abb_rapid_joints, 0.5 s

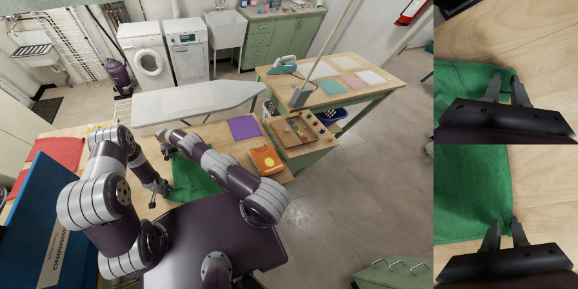R joints -33 98 -17 45 -1 53 34, 535 114 814, 2 -1 -100, 0 100 -1, 26. L joints -1 32 54 102 -1 -9 -32, 302 186 814, 0 0 -100, 55 84 0, 26. Torso joints 777. Base. Camera 9 -19 1641, 53 -16 -83, -29 -96 0
T_ROB_R: MoveAbsJ [-32.9,98.0,-17.2,45.3,-1.2,53.0,33.8], vmax, fine, tool0;
T_ROB_R: g_MoveTo 26.4;
T_ROB_L: MoveAbsJ [-0.7,32.2,53.9,102.3,-0.9,-8.6,-31.8], vmax, fine, tool0;
T_ROB_L: g_MoveTo 25.5;
Set_torso [777.3];
Set_base [0.0,0.0,0.0];

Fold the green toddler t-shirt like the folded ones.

T_ROB_R: MoveAbsJ [-32.4,97.0,-16.8,47.5,-1.0,51.2,33.2], vmax, fine, tool0;
T_ROB_R: g_MoveTo 10.4;
T_ROB_L: MoveAbsJ [-1.8,32.3,54.3,102.2,0.7,-9.0,-32.3], vmax, fine, tool0;
T_ROB_L: g_MoveTo 9.1;
Set_base [0.1,0.0,0.0];
